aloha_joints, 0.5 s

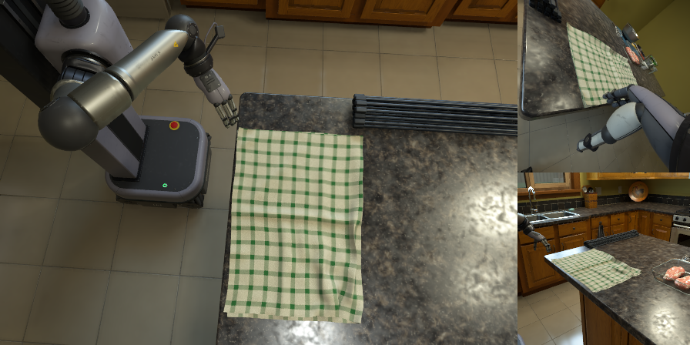R joints 155 42 51 129 -82 -91 121, 403 -148 991, 4 0 -100, 63 -78 2, 81, tips 12 -9 103, 18 87 105, 3 88 105, -10 88 102. Torso joints 659. Camera 519 -581 1767, -2 32 -95, 100 7 0
[2.702, 0.730, 0.883, 2.250, -1.439, -1.591, 2.105, 1.00, 0.012, -0.009, 0.103, 0.018, 0.087, 0.105, 0.003, 0.088, 0.105, -0.010, 0.088, 0.102, 0.659]

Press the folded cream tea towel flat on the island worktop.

[2.755, 0.585, 0.846, 2.064, -1.243, -1.805, 2.293, 1.00, 0.012, -0.009, 0.103, 0.018, 0.088, 0.105, 0.003, 0.087, 0.105, -0.010, 0.088, 0.102, 0.659]
